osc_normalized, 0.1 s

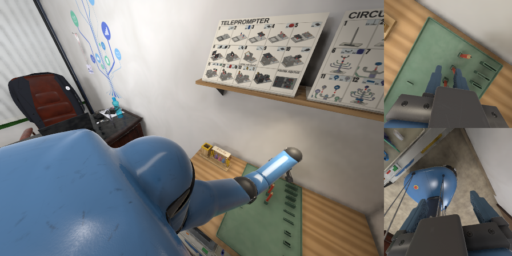R 227 -215 848, 0 0 -100, 0 -100 0, 94. L 748 259 942, 21 23 -95, 72 -69 -1, 29. Base. Head 60 35. Camera 74 76 1610, 41 71 -57, 87 -50 0

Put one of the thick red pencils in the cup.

[0.000, 0.000, 0.000, 0.000, 0.000, 0.000, -1.00, 0.023, -0.051, -0.001, 0.010, -0.009, -0.050, 0.38, 0.000, 0.000, 0.000, 0.000, 0.000]
